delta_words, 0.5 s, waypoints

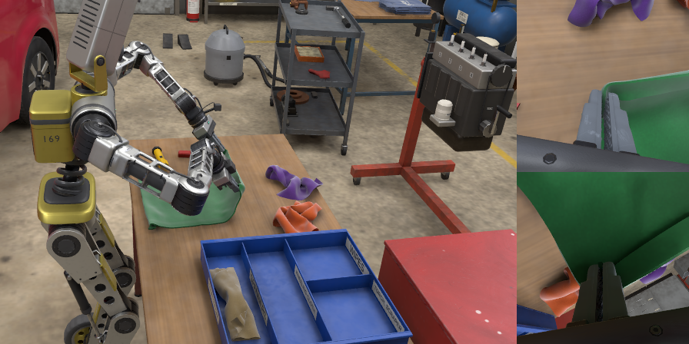R -1 1011 1692, 51 79 33, -17 -28 94, 3. L -62 1005 1950, 64 77 -7, -11 0 -99, 5. Base. Camera 1130, 4 49 87, 100 -7 0

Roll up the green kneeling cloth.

R right 23 down 26 away 3 tipnear 2 close 3 L right 24 down 27 away 4 ccw 2 tipleft 1 open 2 B500500500
